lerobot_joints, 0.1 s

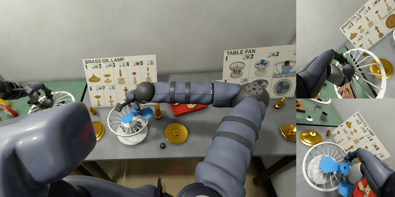R joints 94 34 -96 118 -118 61 -125, 480 -10 207, -1 0 -100, 79 62 -1, 32, tips 15 23 124, 24 69 125, 7 70 126, -10 43 56, -22 42 51. L joints 6 110 -4 126 84 -51 43, 450 370 287, 0 -1 -100, -100 0 0, 32, tips 15 -21 124, 24 -68 125, 7 -68 125, -10 -43 56, -22 -42 51. Torso joints 671. Camera 28 -159 820, 64 12 -76, 8 -99 -8
{"right_j1.pos": 94.3, "right_j2.pos": 33.6, "right_j3.pos": -96.4, "right_j4.pos": 117.9, "right_j5.pos": -118.2, "right_j6.pos": 60.9, "right_j7.pos": -124.7, "right_grip.pos": 33, "right_thumb_x.pos": 14.6, "right_thumb_y.pos": 22.6, "right_thumb_z.pos": 123.9, "right_index_x.pos": 23.6, "right_index_y.pos": 68.8, "right_index_z.pos": 125.2, "right_middle_x.pos": 6.6, "right_middle_y.pos": 70.0, "right_middle_z.pos": 125.7, "right_ring_x.pos": -9.8, "right_ring_y.pos": 42.8, "right_ring_z.pos": 55.5, "right_little_x.pos": -22.0, "right_little_y.pos": 41.9, "right_little_z.pos": 50.7, "left_j1.pos": 6.5, "left_j2.pos": 110.5, "left_j3.pos": -3.8, "left_j4.pos": 126.0, "left_j5.pos": 83.9, "left_j6.pos": -50.9, "left_j7.pos": 43.4, "left_grip.pos": 33, "left_thumb_x.pos": 15.1, "left_thumb_y.pos": -20.7, "left_thumb_z.pos": 124.4, "left_index_x.pos": 23.6, "left_index_y.pos": -68.0, "left_index_z.pos": 125.4, "left_middle_x.pos": 6.8, "left_middle_y.pos": -67.5, "left_middle_z.pos": 125.2, "left_ring_x.pos": -9.9, "left_ring_y.pos": -42.6, "left_ring_z.pos": 55.8, "left_little_x.pos": -21.9, "left_little_y.pos": -42.0, "left_little_z.pos": 50.8, "t1.pos": 670.9}

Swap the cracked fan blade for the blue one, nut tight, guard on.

{"right_j1.pos": 93.7, "right_j2.pos": 28.1, "right_j3.pos": -96.0, "right_j4.pos": 115.4, "right_j5.pos": -118.7, "right_j6.pos": 60.4, "right_j7.pos": -125.2, "right_grip.pos": 18, "right_thumb_x.pos": 16.2, "right_thumb_y.pos": 39.7, "right_thumb_z.pos": 119.9, "right_index_x.pos": 22.5, "right_index_y.pos": 60.5, "right_index_z.pos": 123.4, "right_middle_x.pos": 6.0, "right_middle_y.pos": 61.2, "right_middle_z.pos": 122.1, "right_ring_x.pos": -9.9, "right_ring_y.pos": 43.0, "right_ring_z.pos": 55.3, "right_little_x.pos": -21.6, "right_little_y.pos": 41.9, "right_little_z.pos": 50.7, "left_j1.pos": 6.5, "left_j2.pos": 110.5, "left_j3.pos": -3.8, "left_j4.pos": 126.1, "left_j5.pos": 83.8, "left_j6.pos": -50.9, "left_j7.pos": 43.5, "left_grip.pos": 18, "left_thumb_x.pos": 18.6, "left_thumb_y.pos": -56.1, "left_thumb_z.pos": 112.5, "left_index_x.pos": 20.8, "left_index_y.pos": -48.3, "left_index_z.pos": 118.8, "left_middle_x.pos": 6.1, "left_middle_y.pos": -51.8, "left_middle_z.pos": 119.0, "left_ring_x.pos": -10.1, "left_ring_y.pos": -42.1, "left_ring_z.pos": 56.3, "left_little_x.pos": -21.5, "left_little_y.pos": -42.0, "left_little_z.pos": 50.8, "t1.pos": 671.2}
